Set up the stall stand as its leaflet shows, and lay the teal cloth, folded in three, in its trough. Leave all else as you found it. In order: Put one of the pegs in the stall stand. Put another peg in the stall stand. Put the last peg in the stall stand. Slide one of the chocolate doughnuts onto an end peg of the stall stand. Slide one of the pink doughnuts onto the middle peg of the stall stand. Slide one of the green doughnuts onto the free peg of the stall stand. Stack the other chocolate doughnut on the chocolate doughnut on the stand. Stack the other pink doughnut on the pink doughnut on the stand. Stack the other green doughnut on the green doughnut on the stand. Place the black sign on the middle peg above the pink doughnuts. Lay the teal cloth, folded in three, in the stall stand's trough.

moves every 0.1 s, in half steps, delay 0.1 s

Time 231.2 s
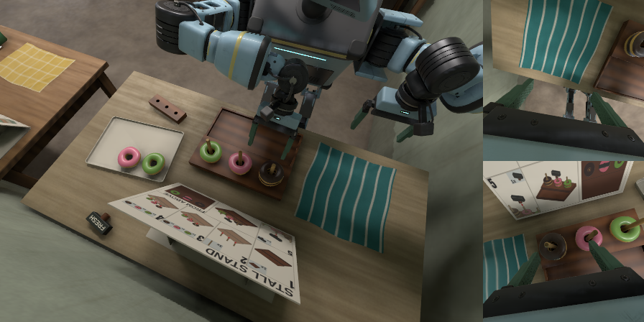C565 R516641324476586455411500547094e457586383 L593624327500600500406500534110e664598336

R413500520500514500500e440502544
R413500520500514500500e442508545
R412500522502512501500e445508547
R412502522502512501504e449508550
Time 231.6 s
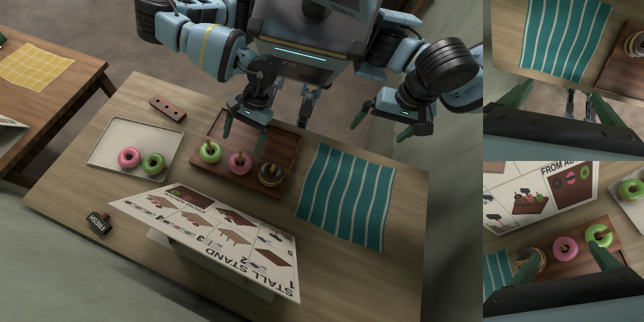C565 R500641328473586457416501554094e447587390 L593624327500600500406500534110e664598336

R413502520500514500500e449510552
R413502520500514500500e454512553
R412500522500514500497e457512555
R410498521500514500500e461512556
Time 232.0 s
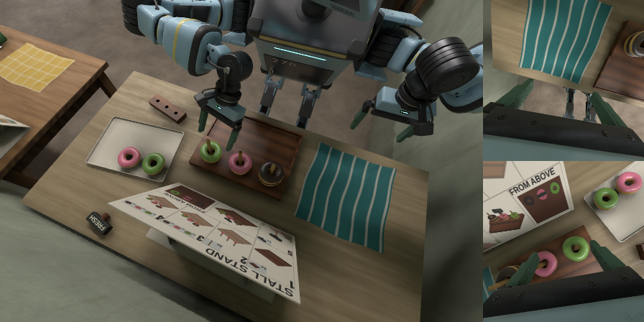C565 R480641333469587461422500562098e436589402 L593624327500600500406500534110e664598336

R411498519500514500500
R414502518502514501500
R415506514502514501500
R413508510500512500500
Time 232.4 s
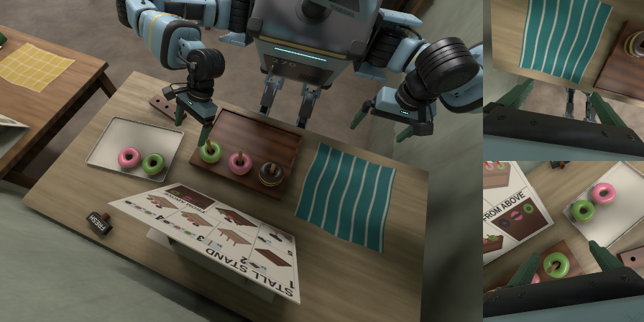C565 R461641337465587464429500570095e428593414 L593624327500600500406500534110e664598336

R414512504499512502500e481516538
R416516498499512502500e487516525
R418520492500512500500e489518519
R418524489500512500500e490516518
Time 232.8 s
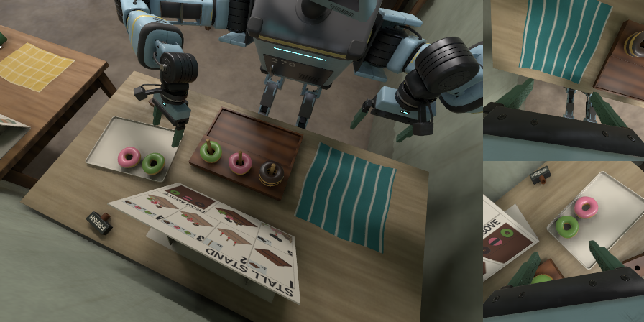C565 R442644338461586468436500576095e423597423 L593624327500600500406500534110e664598336

R418526489500512500500
R416526491500512500500
R416526491499512502500
R418526489499512502500
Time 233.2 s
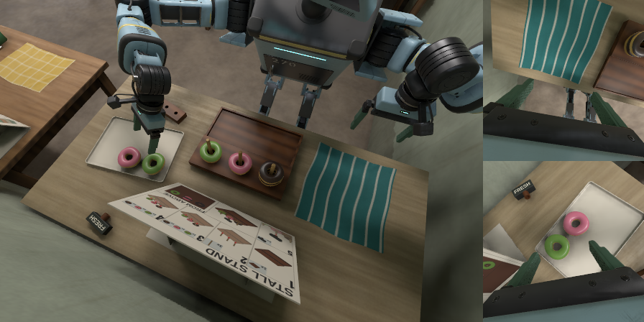C565 R421650336459587472444500583095e421602426 L593624327500600500406500534110e664598336

R421534491500510500500e499512494
R430540493500508500500
R455538495499506502500
R481534499
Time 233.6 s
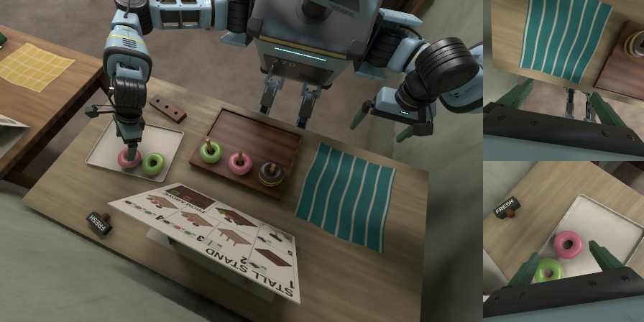C565 R406657334457587475450500586095e421604425 L593624327500600500406500534110e664598336

R496530499
R496530499
R496530499500502500500
R497530498
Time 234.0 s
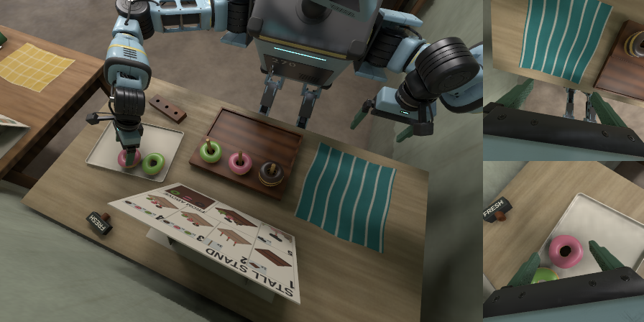C565 R403664334456586475451500587095e421607424 L593624327500600500406500534110e664598336

R498530499
R498528499
R498526499
R500522500e501502496
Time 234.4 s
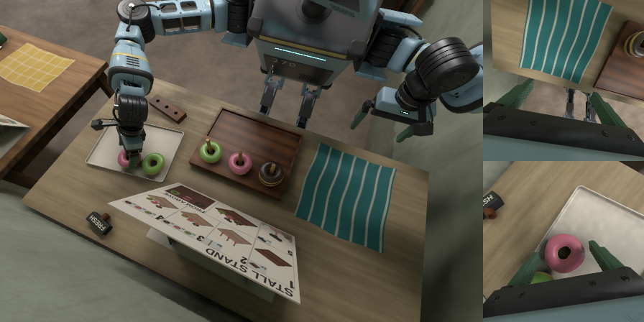C565 R402671334456586476451500587095e421610423 L593624327500600500406500534110e664598336

R500516500e500496500
R501510498
hold
hold
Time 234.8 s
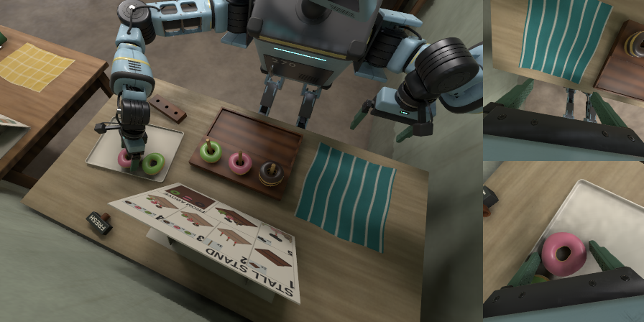C565 R402675334456586476451500587095e421610422 L593624327500600500406500534110e664598336

hold
R499500502500500500497
R500500500500500500496
R500500500500500500497
hold
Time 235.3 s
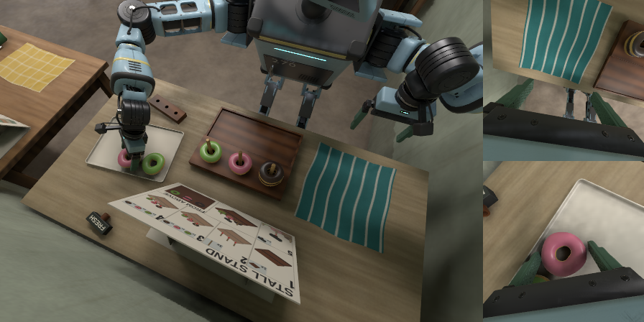C565 R402675334456586476451500587091e421610423 L593624327500600500406500534110e664598336

R500500500500500500497
R500500500
R500500500500500500497
hold
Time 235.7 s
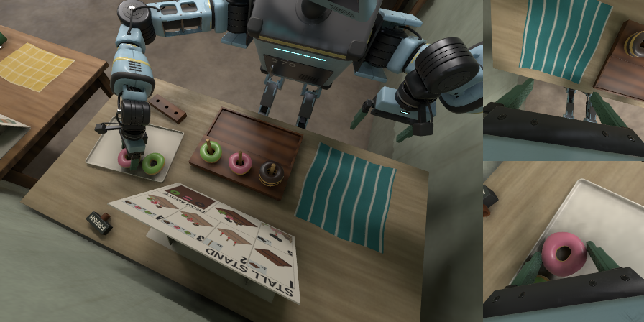C565 R402675334456586476451500587082e421610423 L593624327500600500406500534110e664598336

R500500500500500500497
hold
R500500500500500500497
hold
hold
R500500500500500500496
R500500500500500500508
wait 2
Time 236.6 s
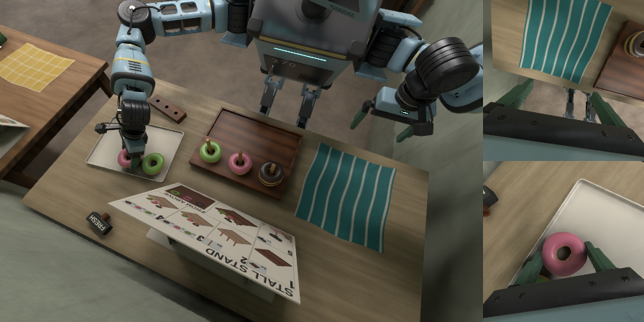C565 R402675334456586476451500587080e421610423 L593624327500600500406500534110e664598336

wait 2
R500486500
R500468500
R500446500
R501430498
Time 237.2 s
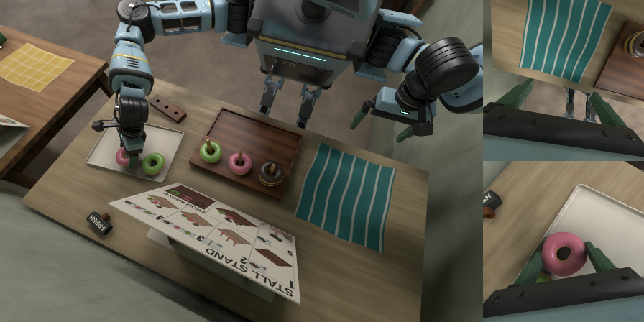C565 R402670334456586476451500587080e421610423 L593624327500600500406500534110e664598336

R512422501500496500500
R529422503500492500500e502468511
R553434505500488500500
R571450506500484500500
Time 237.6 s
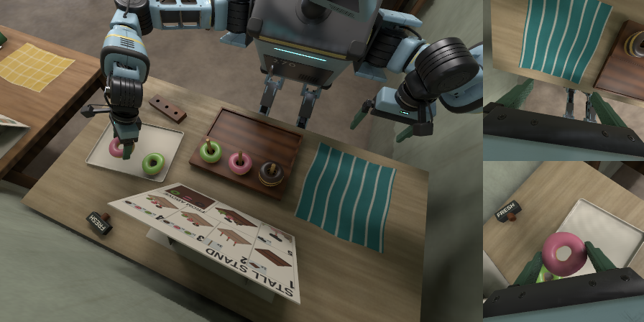C565 R407653334457586473448500585080e421604425 L593624327500600500406500534110e664598336

R581464505500482500500
R585468503501480498500
R585470503501480498500e505480496
R584468505500480500500e507478493
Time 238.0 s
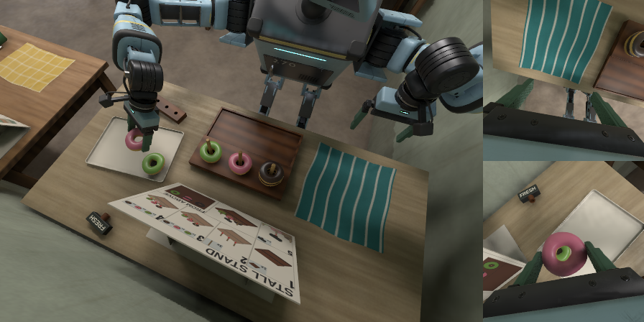C565 R425645335462586468436500577080e421601426 L593624327500600500406500534110e664598336

R584472505500480500500e508478491
R585476500500480500500
R588480495501482498500
R589484491501482498500
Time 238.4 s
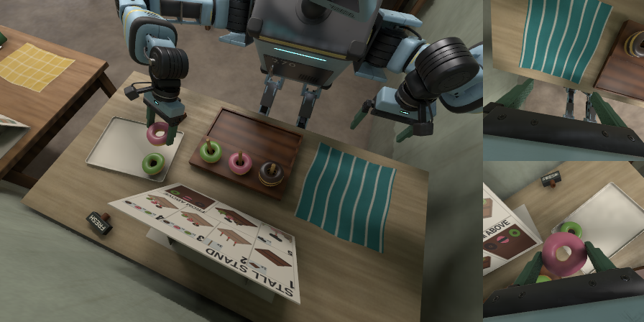C565 R444639335466586462425500566080e423596424 L593624327500600500406500534110e664598336

R590492487500484500500e521480459
R589498484500486500500e526480452
R590500482500486500500e531480448
R589500481500486500500e534482448
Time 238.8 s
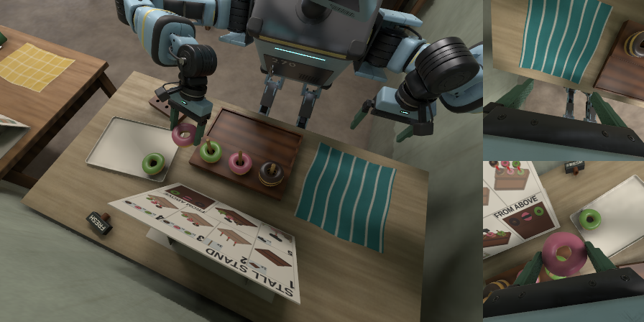C565 R464637333471586459418500557080e428592415 L593624327500600500406500534110e664598336

R589498481500486500500e536482447
R589498481500488500500e539484447
R591500478500488500500e543488445
R591504478501486498500e548490445
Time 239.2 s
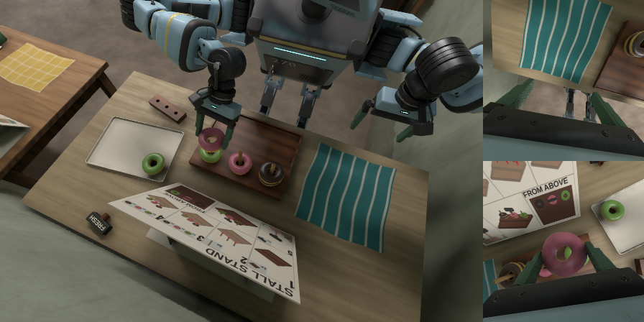C565 R483637328475586456413499549080e436588403 L593624327500600500406500534110e664598336

R582508479499488497500e545492453
R567512483498490499500
R543520491500492500500
R517526497
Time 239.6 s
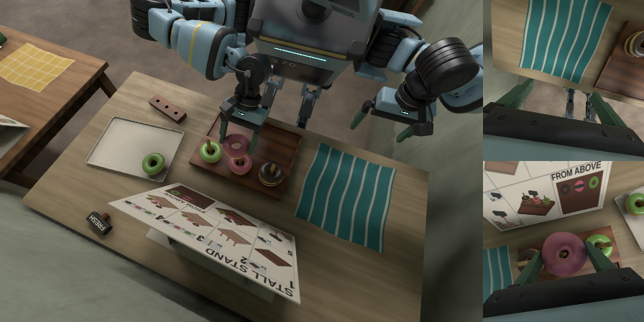C565 R500639324479587454409500541080e446586392 L593624327500600500406500534110e664598336

R503520499
hold
hold
hold
R500506500
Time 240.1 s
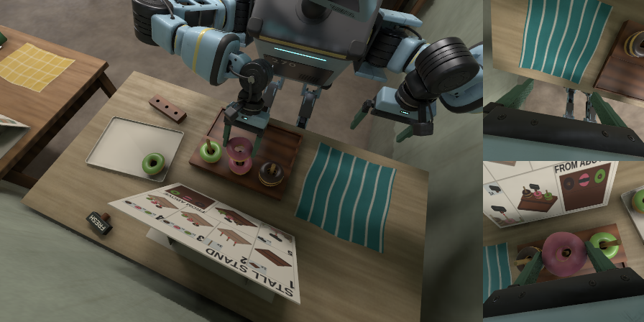C565 R501643324480587454408500540080e447588390 L593624327500600500406500534110e664598336

R499512502
R502522501
R503528499
R501534498
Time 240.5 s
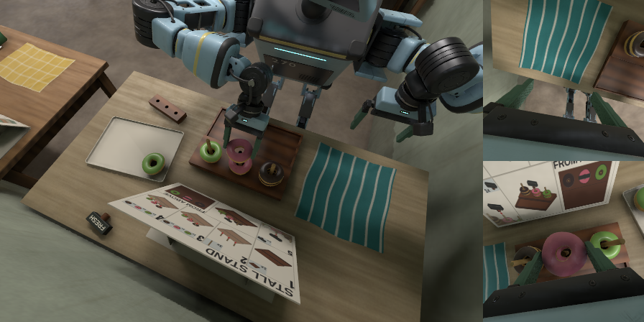C565 R501646324480587454409500540080e447589390 L593624327500600500406500534110e664598336

R500538500
R500538500e500516493
R500538500e502510494
R498536499
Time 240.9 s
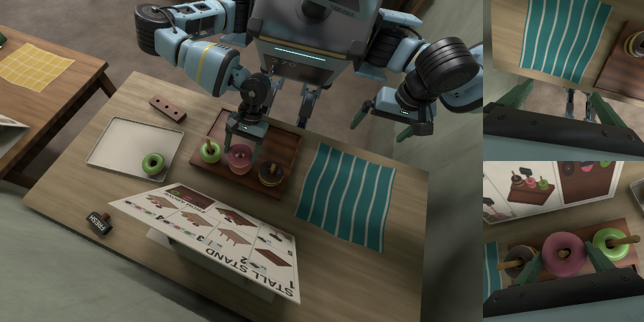C565 R501654324480587454408500540080e447593388 L593624327500600500406500534110e664598336

R500532500
R499524502
R500516500
R500508500
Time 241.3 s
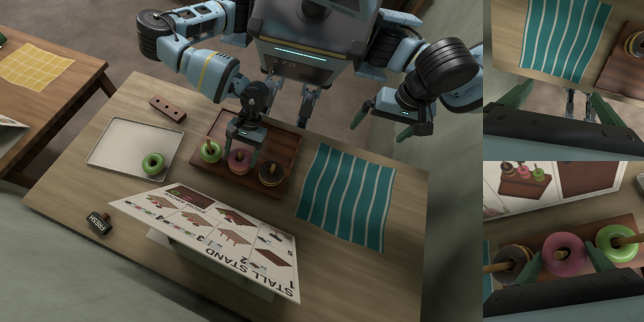C565 R501661324480587454408500540080e447597387 L593624327500600500406500534110e664598336

hold
hold
R500500500500500500514
hold
hold
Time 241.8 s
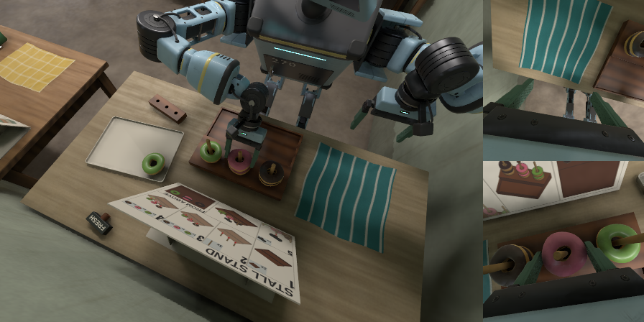C565 R501661324480587454408500540085e446597387 L593624327500600500406500534110e664598336

hold
hold
hold
R503486507
R505470513
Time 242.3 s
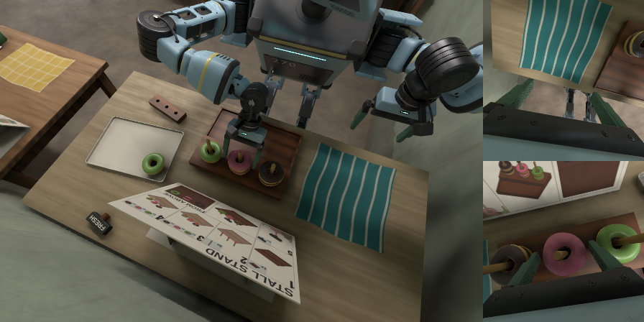C565 R501661324480587454408500540094e447597387 L593624327500600500406500534110e664598336

R506452519
R506438523
R497430529500504500500e495458525
R480432532500508500500e485458536
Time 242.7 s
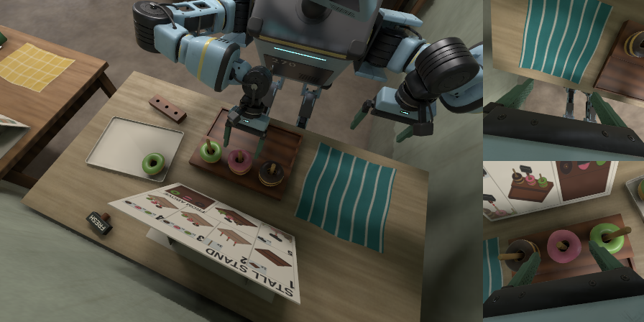C565 R502650329480587454409500541094e446592389 L593624327500600500406500534110e664598336

R449454528500514500500e469478544
R423480520500520500500e460496548
R409496515500524500500e457508548
R409500512500524500504e460512548
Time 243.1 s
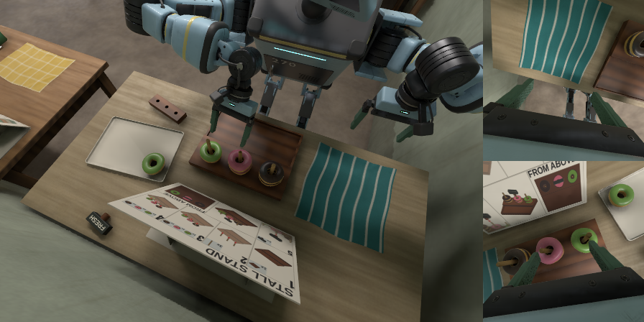C565 R490641334474586457414500551094e440587398 L593624327500600500406500534110e664598336

R410500513502524501500e463512547
R410498513502522501497e468510546
R409500515500522500500
R408502514500524500500
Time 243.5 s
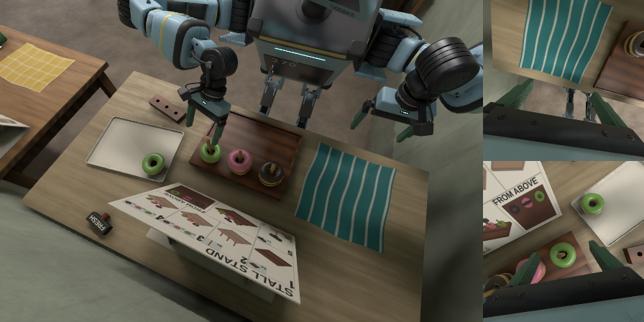C565 R470641337467587462424500566095e432589409 L593624327500600500406500534110e664598336

R409510505500524500500
R410518496499522502500
R413524486501520503500e489514516
R417530476502518501500
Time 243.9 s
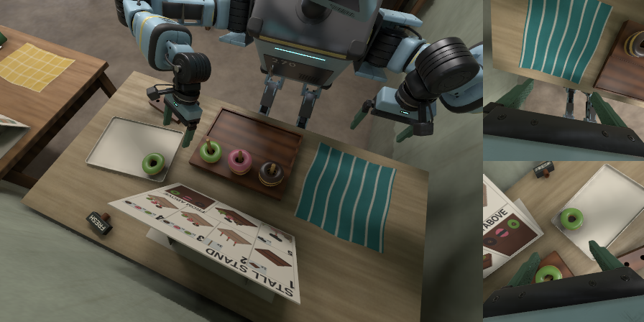C565 R450644338461587468437500578095e426595418 L593624327500600500406500534110e664598336

R423534471500516500500
R427540472500514500500
R432546472499512502500
R441550476499512502500
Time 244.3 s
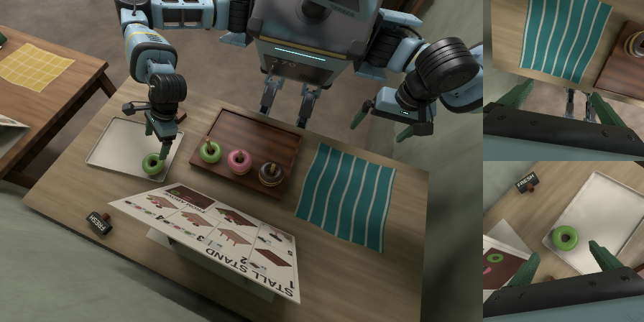C565 R432652332458587474447500585095e425599417 L593624327500600500406500534110e664598336

R463544484
R485536490e501512491
R498532496e501506496
R498530499498502499500e499508497
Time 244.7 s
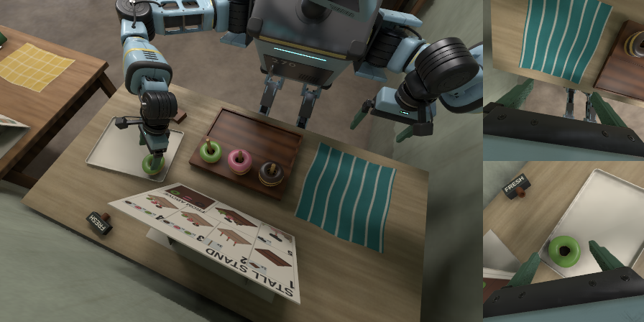C565 R425661329456587476450499587095e425603415 L593624327500600500406500534110e664598336

R496530499
R494530498
R497530498
R501530498
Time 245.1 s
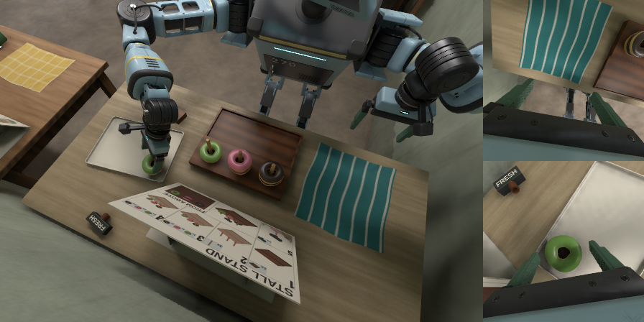C565 R424668328457587475451500587095e424605414 L593624327500600500406500534110e664598336

R501528498
R501524498
R500516500
R500508500
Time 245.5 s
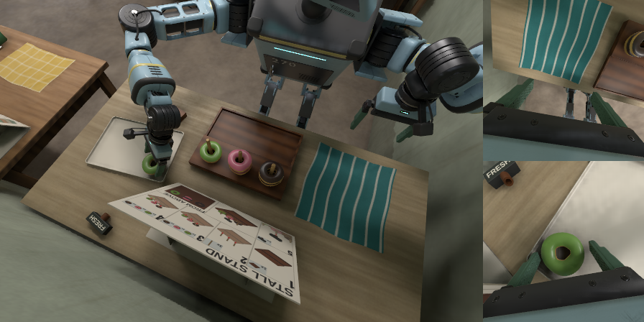C565 R425674328457587475451500587095e424608413 L593624327500600500406500534110e664598336

R500504500
hold
hold
R500500500500500500497
R500500500500500500496
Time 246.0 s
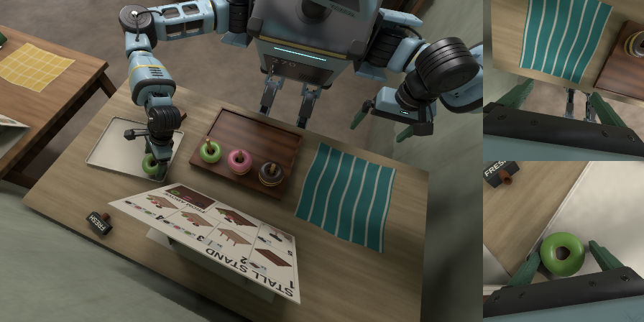C565 R425674328457587475451500587095e424609413 L593624327500600500406500534110e664598336

R500500500500500500508
R500500500500500500497
hold
R500500500500500500497
